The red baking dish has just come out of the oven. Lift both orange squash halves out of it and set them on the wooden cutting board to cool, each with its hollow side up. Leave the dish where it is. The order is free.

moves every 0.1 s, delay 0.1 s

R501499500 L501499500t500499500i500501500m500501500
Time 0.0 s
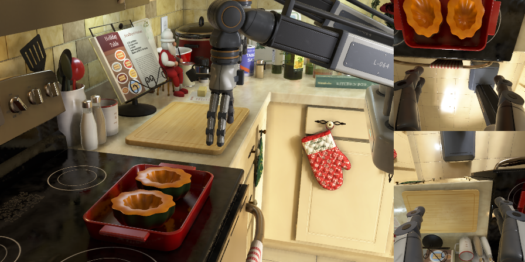C520 R531567610500600500471500404126t500425646i512574647m488574647e553517611 L511588495501600500529500596126t500575645i512426647m488426647e534534502

L496502500498503501500t500491500i500509500m500509500
L488508498496507503500t500488500i500512500m500512500
L482512497494511505500t500489500i500511500m500511500
L480513497492513506500t500492500i500511500m500511500
L480513497491514506500t500493500i500511500m500511500
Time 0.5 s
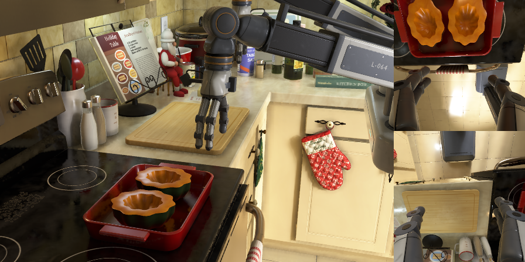C520 R531568610500600500471500404126t500425646i512574647m488574647e553517611 L504592494495600494540508591107t500563646i512439647m488439647e532537504

L481514497492514506500t500494500i500511500m500511500
L482515496492514506500t500494500i500511500m500511500
L482515496492514507500t500494500i500511500m500511500
L482515497492514507500t500493500i500511500m500511500
L483516497491514507500t500492500i500511500m500511500
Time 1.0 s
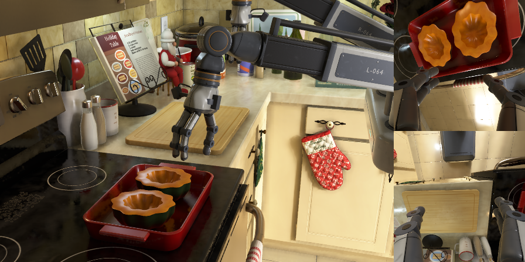C520 R531568610500600500471500404126t500425646i512574647m488574647e553517611 L493600492481596482561526575081t500553646i512455647m488455647e529545508

L484517496491514506500t500491500i500510500m500510500
L485518495492514506500t500491500i500505500m500505500
L488517495493512506500t500491500i500504500m500504500
L492516495494509505500t500491500
L495510497497506503500t500497499i500505499m500505499
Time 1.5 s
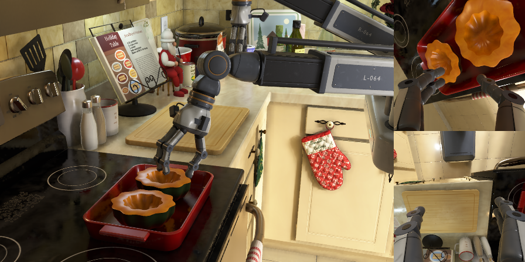C520 R531568610500600500471500404126t500425646i512574647m488574647e553517611 L484610489465590475573543553058t500540646i512466647m488466647e530557510

Lt500487497i500512497m500512497
L501499500t500496499i500502499m500502499
L501499500t500499501i500496501m500496501
L501499500t500503501
Li500496501m500496501
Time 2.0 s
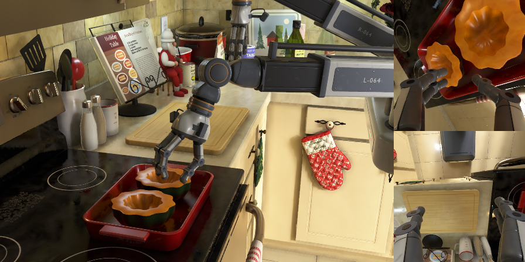C520 R531568610500600500471500404126t500425646i512574647m488574647e553517611 L483613489463589475574545550047t500533645i512469646m488469646e530560510

hold
L502497500
hold
hold
L501499500
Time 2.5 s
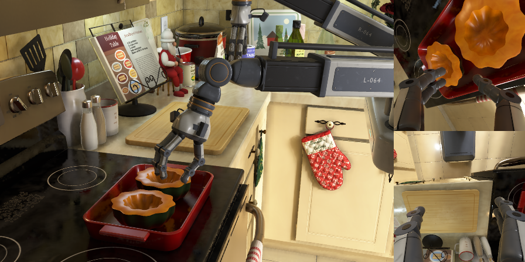C520 R531568610500600500471500404126t500425646i512574647m488574647e553517611 L483612489463589475574545550050t500534645i512467647m488467647e531560509

L499505496
L497512492
L494518489
L492521489
L492521491
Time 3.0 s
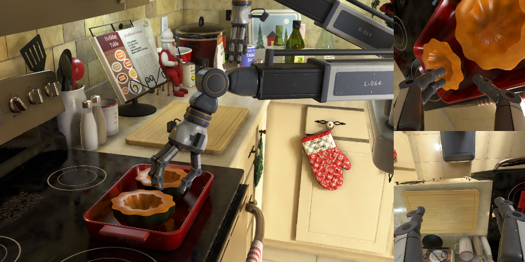C520 R531568610500600500471500404126t500425646i512574647m488574647e553517611 L481619485463589475574545550050t500534645i512467647m488467647e529564507

L493518493t500497500i500503500m500503500
L495513496t500495499i500504499m500504499
L497508498t500497500i500503500m500503500
L499504499t500491500i500510500m500510500
L499502499t500489500i500511500m500511500
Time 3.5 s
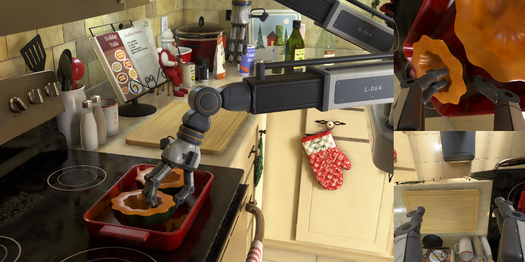C520 R531568610500600500471500404126t500425646i512574647m488574647e553517611 L477627482463589475574545550043t500530645i512470646m488470646e525571504

Lt500489500i500512500m500512500
Lt500497499i500502499m500503499
Lt500487494i500509496m500511495
L502498500t500476488i500518492m500520492
L502492500m500521492
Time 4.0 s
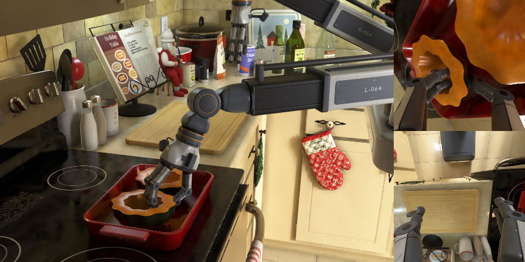C520 R531568610500600500471500404126t500425646i512574647m488574647e553517611 L477628482463589475574545550027t500522644i512479646m488476646e524572504

L501485500t500477489i500518493
L501477501t500481491i500516494m500519493
L501470501t500479490i500518493m500521492
L501466501t500477489i500520492m500522491
L502467501
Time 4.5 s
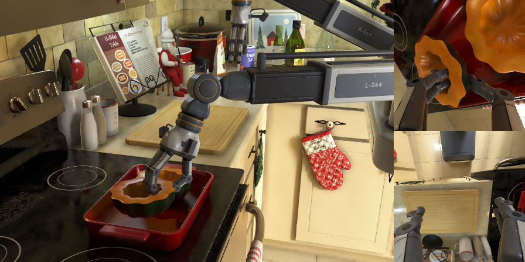C520 R531568610500600500471500404126t500425646i512574647m488574647e553517611 L477618482464590475574544550025t500520643i512479646m488476646e524565504

L502472500
L501477500
L501486500
hold
hold
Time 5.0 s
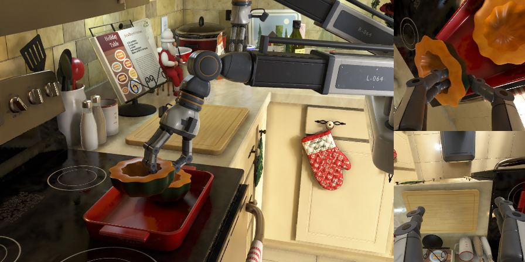C520 R531568610500600500471500404126t500425646i512574647m488574647e553517611 L477607482464590475574544550025t500520643i512479646m488476646e524555503

R506504510 L503497510499500501500
R512511521 L505496521499501501500
R516517531 L507495532499503501500
R519520537 L507495539500504501500
R520521540 L508496546500505500500
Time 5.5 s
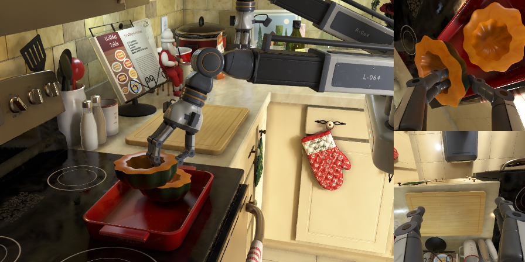C520 R535574620500600499471499404126t500425646i512574647m488574647e557521617 L479607492462589475575545548025t500520643i512479646m488476646e526555510

R521522541 L509497550500506500500
R522523541 L509497552500507501500
R524522540 L510497552500507501500
R525520541 L510497552500507500500
R526518541 L510498552500507500500t500478490
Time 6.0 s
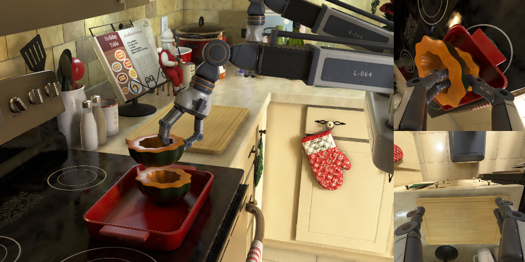C520 R547586642500600499471499404126t500425646i512574647m488574647e569533635 L483606519460589480580545538025t500520643i512479646m488476646e533555530

R527517540 L510498553500507500500
R529515540 L510498552500506501500
R531513540 L510497552501506501500
R533511539 L510497552501507500500
R534508538 L510498552500507500500
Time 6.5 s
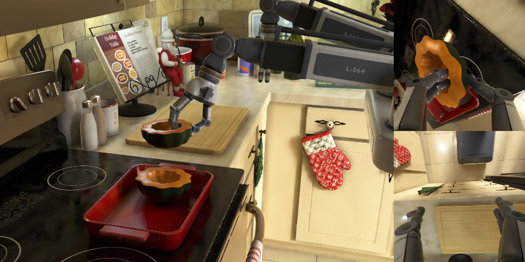C520 R562595664500600499471499404126t500425646i512574647m488574647e582541652 L488606548457589485585545528025t500520643i512479646m488477646e539555550

R535506538 L510499552500507501500
R536504538 L510498552500507501500
R536503537 L509497551500507500500
R536501536 L509497551501507500500
R536501534 L510498552501507500500
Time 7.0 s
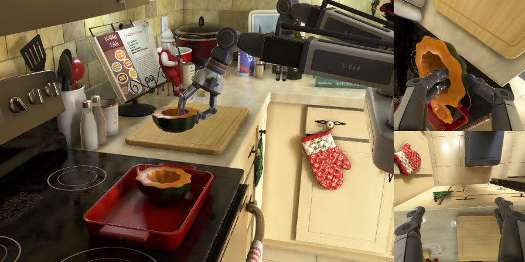C520 R582599684500600499471499404126t500425646i512574647m488574647e598544667 L493606577456589490588545517025t500520643i512479646m488477646e543555571

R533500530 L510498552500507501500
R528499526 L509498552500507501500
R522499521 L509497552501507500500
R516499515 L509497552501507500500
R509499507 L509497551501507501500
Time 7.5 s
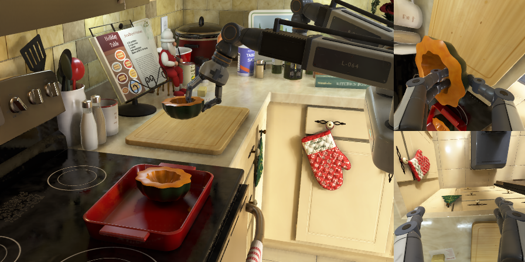C520 R597599699500600499471499404126t500425646i512574647m488574647e611545679 L498606606455589496589545506025t500520643i512479646m488477646e546555592

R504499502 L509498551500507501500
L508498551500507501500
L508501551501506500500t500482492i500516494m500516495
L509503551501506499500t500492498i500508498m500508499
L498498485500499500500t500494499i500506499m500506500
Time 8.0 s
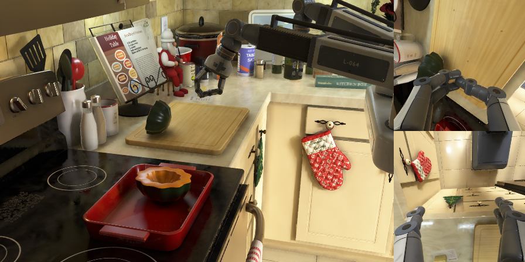C520 R598599700500600499471500404126t500425646i512574647m488574647e612545681 L503606634455589501589545495000t500501636i512495640m488495640e549555614

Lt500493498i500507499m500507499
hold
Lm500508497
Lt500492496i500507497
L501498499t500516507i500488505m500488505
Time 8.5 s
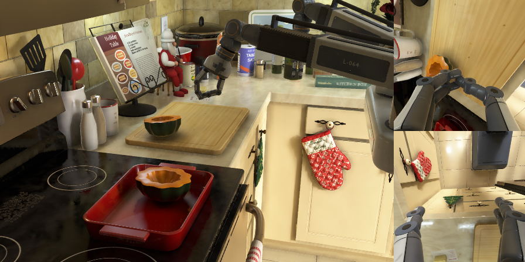C520 R598599700500600500471500404126t500425646i512574647m488574647e612545681 L502606628455589500589545496000t500501639i512496642m488496642e548554611

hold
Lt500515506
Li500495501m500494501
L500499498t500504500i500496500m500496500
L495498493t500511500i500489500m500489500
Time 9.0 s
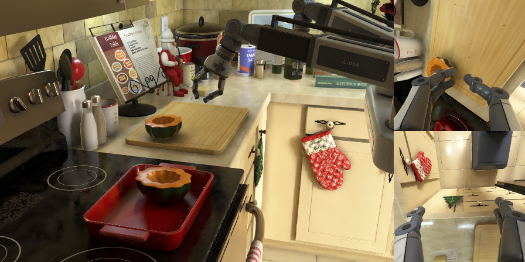C520 R598599700500600500471500404126t500425646i512574647m488574647e612545681 L502606628455589500589545497016t500517645i512484647m488484647e549554611

L490498487t500517500i500483500m500483500
L485500481
L481502478
L480506481
L482510485
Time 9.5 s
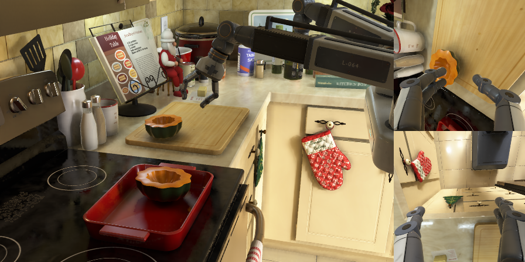C520 R598599700500600500471500404126t500425646i512574647m488574647e612545681 L494607620455589500589545497049t500534645i512468647m488467647e543555605

L486512490
L491511495
L496506498
hold
hold
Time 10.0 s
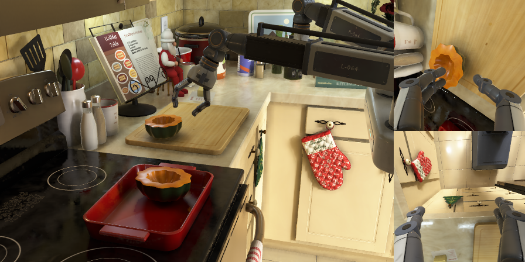C520 R598599700500600500471500404126t500425646i512574647m488574647e612545681 L488612617455589500589545496050t500534645i512467647m488467647e537559602

L501499499
hold
L500499499
hold
L499499498
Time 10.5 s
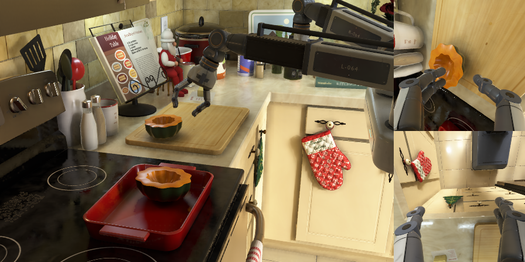C520 R598599700500600500471500404126t500425646i512574647m488574647e612545681 L488612617455589500589545497050t500534645i512467647m488467647e537560602

hold
hold
hold
L497506499
L493514499
